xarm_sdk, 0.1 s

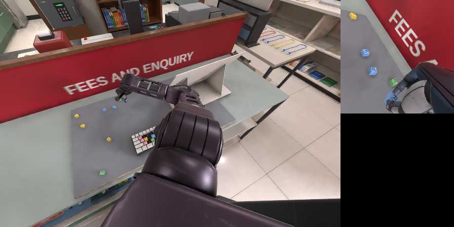R 470 -453 77, 0 0 -100, 93 -37 0, 3, tips 13 29 104, 13 53 105, 5 36 56, -8 34 50, -18 33 46. Base. Head -72 54. Camera 73 -73 623, 18 -55 -81, -95 -30 0
arm.set_servo_cartesian([470.3, -453.1, 77.4, 179.9, 0.0, 68.2])
arm.set_gripper_position(31)
arm.move_thumb(12.8, 29.2, 104.3)
arm.move_index(12.8, 53.0, 105.3)
arm.move_middle(5.5, 36.4, 56.0)
arm.move_ring(-8.0, 33.9, 50.3)
arm.move_little(-17.6, 33.0, 45.7)
base.move(0.0, 0.0, 0.0)
head.move(-72.4, 54.3)

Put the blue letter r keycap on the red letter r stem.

arm.set_servo_cartesian([435.1, -430.7, 86.2, 180.1, -0.2, 78.8])
arm.set_gripper_position(0)
arm.move_thumb(13.4, 35.7, 102.5)
arm.move_index(13.8, 46.0, 103.3)
arm.move_middle(5.4, 36.4, 55.0)
arm.move_ring(-8.0, 34.5, 49.2)
arm.move_little(-17.5, 33.5, 44.5)
base.move(-0.1, 0.0, 0.0)
